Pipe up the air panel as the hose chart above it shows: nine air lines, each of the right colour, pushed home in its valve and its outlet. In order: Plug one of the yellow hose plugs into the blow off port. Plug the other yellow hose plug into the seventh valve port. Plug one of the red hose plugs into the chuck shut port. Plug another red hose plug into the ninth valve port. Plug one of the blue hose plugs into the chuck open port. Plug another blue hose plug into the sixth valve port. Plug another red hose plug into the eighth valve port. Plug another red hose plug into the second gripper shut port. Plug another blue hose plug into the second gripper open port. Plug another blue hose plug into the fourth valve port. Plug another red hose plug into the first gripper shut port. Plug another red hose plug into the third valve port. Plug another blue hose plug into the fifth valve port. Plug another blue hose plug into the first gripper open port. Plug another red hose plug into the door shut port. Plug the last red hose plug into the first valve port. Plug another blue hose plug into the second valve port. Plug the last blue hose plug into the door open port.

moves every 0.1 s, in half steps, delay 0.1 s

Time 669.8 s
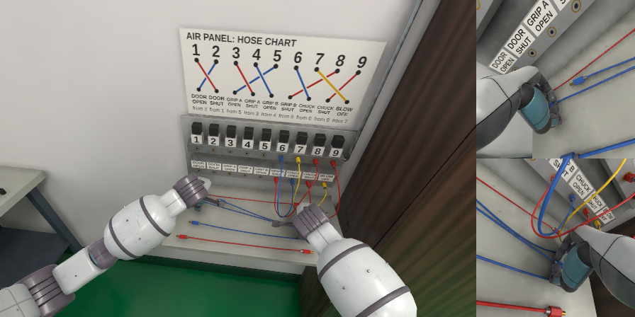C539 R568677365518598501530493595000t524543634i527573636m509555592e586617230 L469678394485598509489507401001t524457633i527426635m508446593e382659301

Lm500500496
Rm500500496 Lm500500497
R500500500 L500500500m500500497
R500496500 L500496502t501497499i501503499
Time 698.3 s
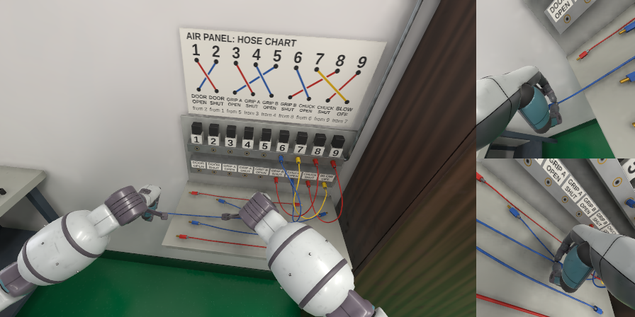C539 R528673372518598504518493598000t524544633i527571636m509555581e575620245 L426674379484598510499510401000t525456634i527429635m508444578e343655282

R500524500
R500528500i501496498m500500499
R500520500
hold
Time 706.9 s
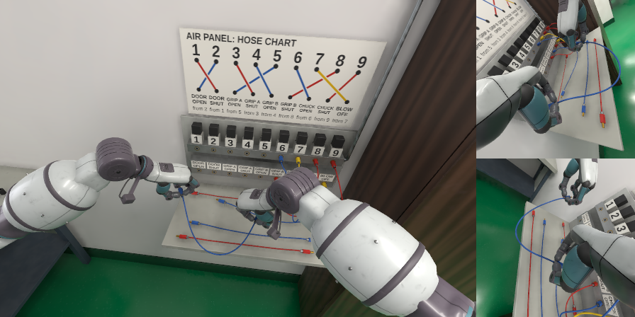C539 R520645352522597514418510557000t525544633i527571636m509556579e593593238 L460640371504598520408511463000t525455633i527428635m508444578e338632308

R491494493495462492500 L558484516500538498500
R492494499495464494500 L556484516500536498500
R496496517495472494500 L548488517500530498500
R500496540495480494500e473486547 L538490518500522498500
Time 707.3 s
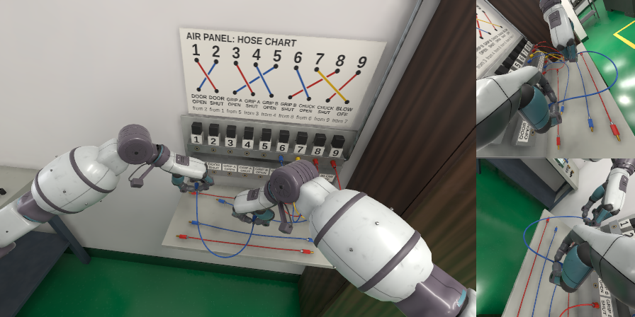C539 R518644350522596517407516533000t525544633i527571636m509556579e591591242 L472637374510598519401512489000t525455633i527428635m508444578e348630317

R504498570496488496500t501508497i502491495e462486560 L524494521500512498500
R508500592i502490495e455490567 L513498525
R509502602t501509496i502490494e447494570 L509502523
R511502601e443494569 L509500523t500494497i501507496
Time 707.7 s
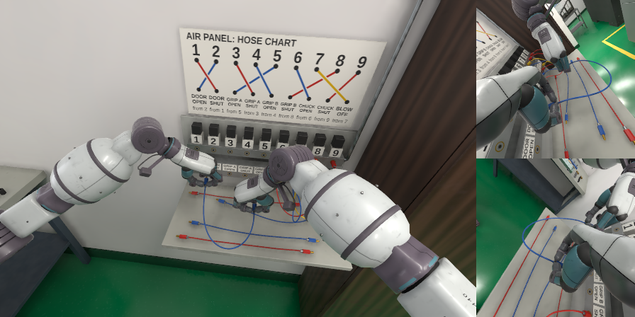C539 R519644363522596517404518522000t525544633i527571636m509556579e584589253 L478636378512598517401513500000t525455633i527428635m508444578e356629322

R513498601e437490567 L509496523t500496499i501504498
R513502597e435492565 L506500521
R516512587e436494559 L506502517
R520524572498502498500 L504502514t500496498
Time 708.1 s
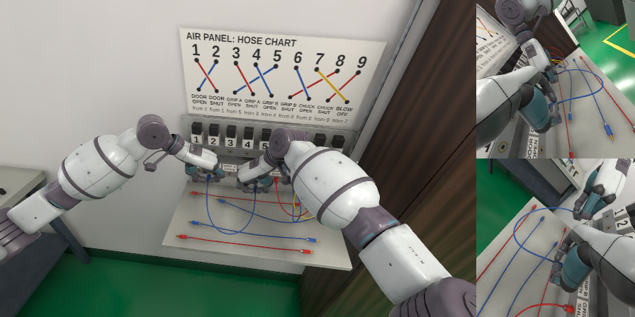C539 R522644384522596516404518522000t525544633i527571636m509556579e571587268 L480636383512598517401513500000t525455633i528428636m508444578e359629324

R526536553496502498500 L503498508
R526542537496502498500
R522538522498502498500
R516522514500502498500
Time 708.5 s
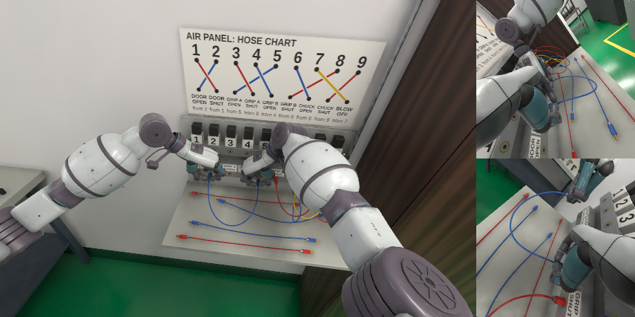C539 R526651395522597512404519522000t525544633i527571636m509556579e558588278 L480636385513598517401513500000t525455633i528428636m508444578e360629324

R509510507
Rt501506498i502492496
Rt500503499i501494497
hold
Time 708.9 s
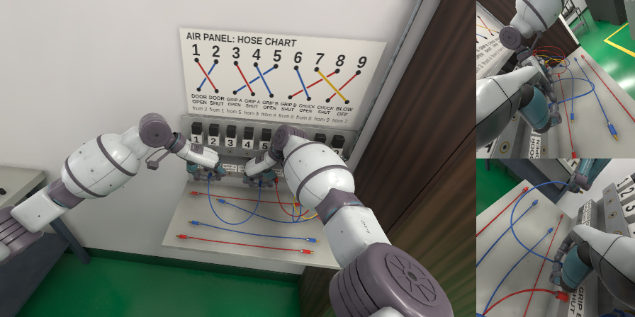C539 R528654397522597512405519523000t525544633i527571636m509556579e555589279 L481636385513598517401513500000t525455633i528428636m508444578e360629324

hold
R498498502i501495497
R497494506
R497494508
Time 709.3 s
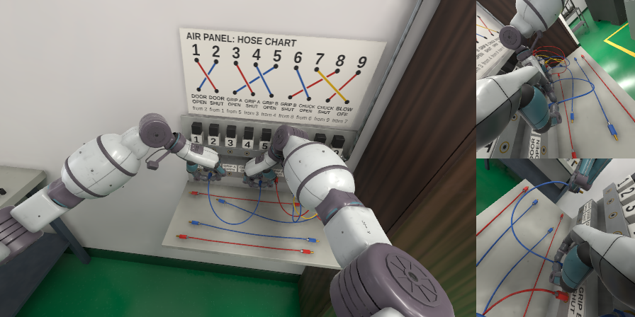C539 R528654397523597512405519523000t525544633i527571636m509556579e555589279 L481636385513598517401513500000t525455633i528428636m508444578e360629324

R499498508
hold
Rt500505499i501494497
R500496502t500506498i501493496
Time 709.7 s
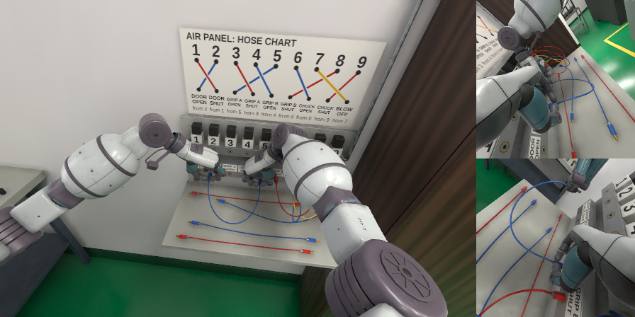C539 R528653399523597512405519523000t525543633i527571636m509556579e554588280 L480636385513598517401513500000t525455633i528428636m508444578e360629324

R500494502
R500492502t500507497i502492495
Rt500506497i501493496
R500500500t500503498i501495497
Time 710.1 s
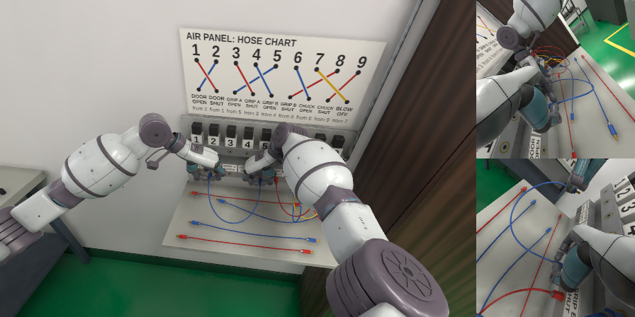C539 R528652399523597512405519523000t525544634i527571636m509556579e554588280 L481636385513598518401513500000t525455633i528428636m508444578e360629324

R500504500
R500508502
R500510502t500504499
R500508500
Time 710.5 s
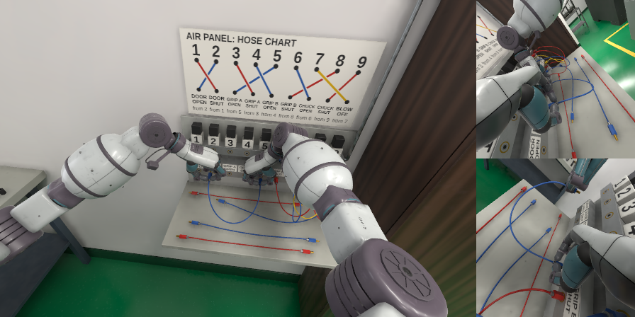C539 R528653399523597512405519523000t525543633i527571635m509556579e554588281 L481636385513598517401513500000t525455633i528428636m508444578e360629324

R500506500
R500502502
R500496502
R500492502
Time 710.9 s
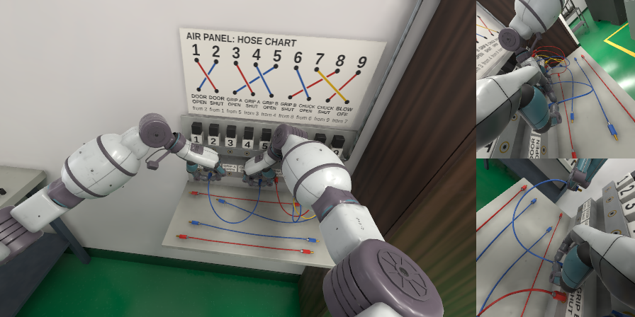C539 R528654399522597512405519523000t525543634i527571635m509556579e553589281 L481636385513598517401513500000t525455633i528428636m508444578e360629324

R502492502
hold
hold
hold
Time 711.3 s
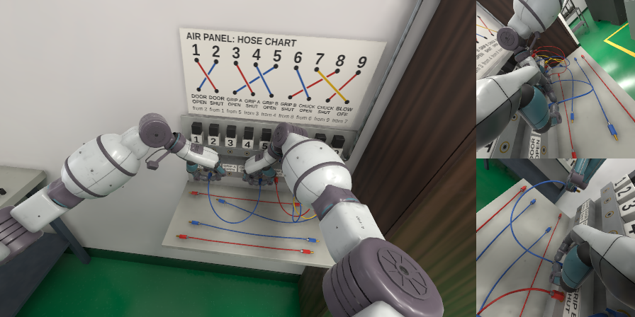C539 R528653399523597512405519523000t525543634i527571635m509556579e553588281 L481636385513598517401513500000t525455633i528428636m508444578e360629324

Rt500506497i501493496m500500501
Rt500508497i501492496
Ri502492496
Rm500500499
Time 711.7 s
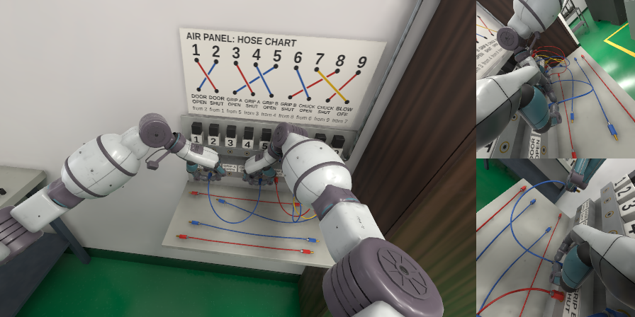C539 R528653399523597512405519523000t525543634i527571635m509556579e553588281 L481636385513598517401513500000t525455633i528428636m508444578e360629324

hold
hold
hold
hold
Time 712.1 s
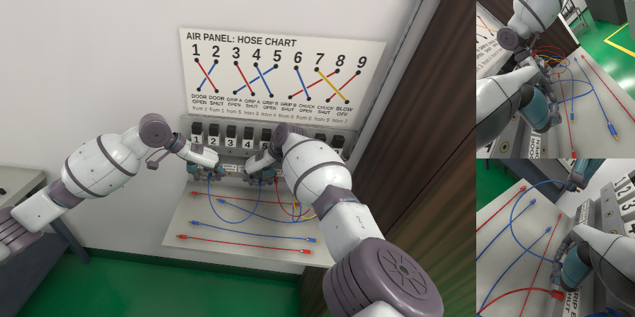C539 R528653399523597512405519523000t525544634i528571636m509556578e553588281 L481636385513598517401513500000t525455633i528428636m508444578e360629324

R500500502
hold
R500500504
R501498506t500509496i501490494
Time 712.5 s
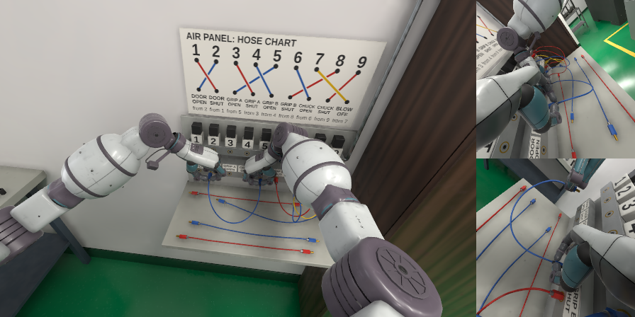C539 R528653400522597512405519523000t525544634i528571636m509556578e553588281 L481636385513598517401513500000t525455633i528428636m508444578e360629324

R499496506506500499500t501508496
R499492506510498499500t501510495i502489493
R501490506512498499500t501512494i503487493
R501490506512498501500t501513493i503486491
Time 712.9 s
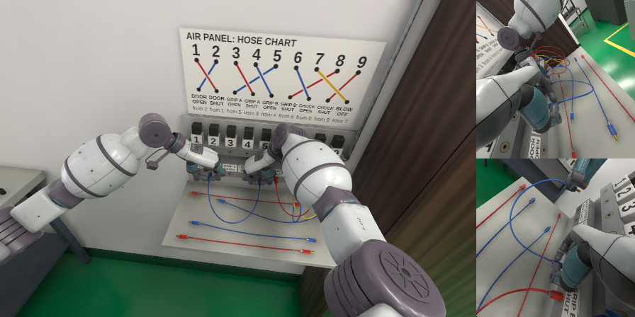C539 R528653400523596515405519523000t526544634i527571636m509555578e554589280 L480636385513598517401513500000t525455633i528428636m508444578e360629324

R500494504508498501500t500515492i502485490e515496492
Rt500517491i501483489
hold
hold
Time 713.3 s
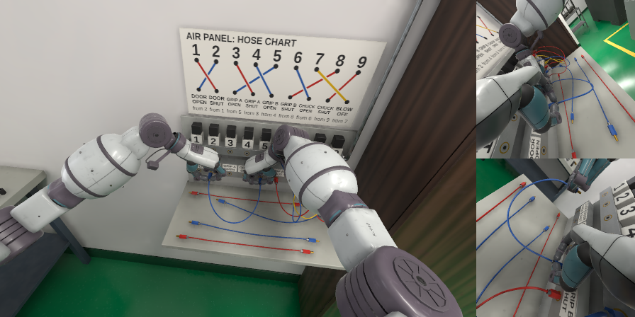C539 R528652400523595520404518523000t526544634i529571636m509555578e557589278 L481636385513598518401513500000t525455633i528428636m508444578e360629324

R499494508504500500500 Lt501497498i500505497
R499494510506498499500
R499492510510498499500
R499490510514498498500
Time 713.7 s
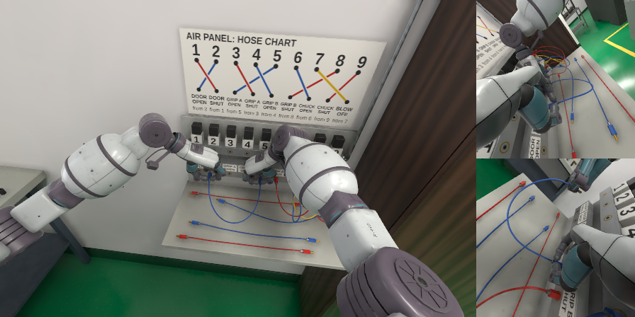C539 R528652401523595522404518523000t526544634i529570636m509555578e558589278 L481636385513598518401513500000t525456633i527428635m508444578e360629324

R499492508516496498500
R497490508516496498500
R497492508512498499500
hold
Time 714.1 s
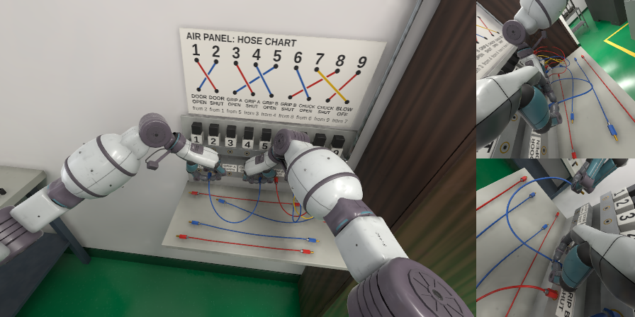C539 R528651402524592531404517522000t526544634i529571636m509555578e562591274 L481635385513598518401513500000t525456633i527428635m508444578e360629324

hold
hold
hold
R498496504t501513493i501487492
R498496502t500505498i500495498
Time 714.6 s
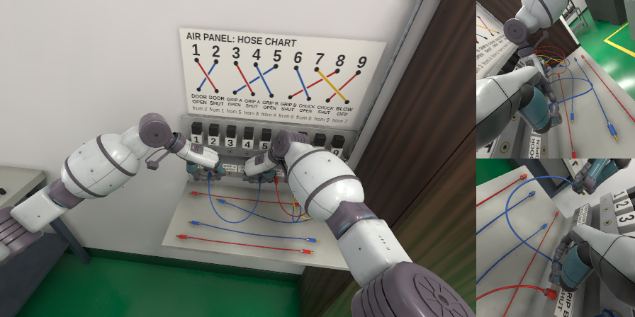C539 R528651402524591533404517522000t526544634i529571636m509555578e563591273 L481636385513598518401513500000t525456633i527428635m508444578e360629324

R498498500t500499500i499500500
R498498496i500501500
R499500492494502501500t500499500i500501500
R498502486488502501500t500499500i500502500
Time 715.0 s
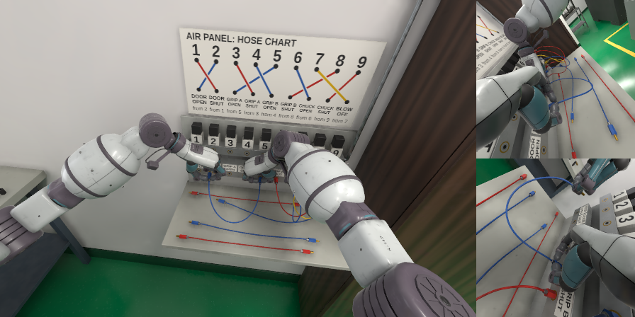C539 R528651402524591534404517522000t526543634i529571637m509555578e563591273 L480636385513598517401513500000t525456633i527428635m508444578e360629324

R498502484484502502500t500497500i500504500
R500502484482504502500t500496500
R500500486482504502500t500498499i499503499m500499506
R500500486484504502500t499500499i498501499m500498509
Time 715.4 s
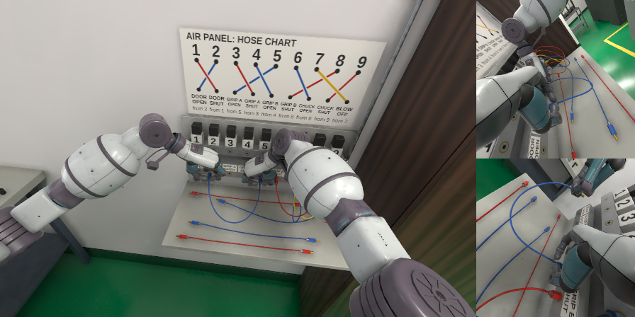C539 R528651398523594524404518523005t526540634i529575636m509555578e562590274 L481636385513598517401513500000t525456633i527428635m508444578e360629324

Rm500498509
R500498496t499501500m500500508
Rt499501500i499500500m500501506
hold
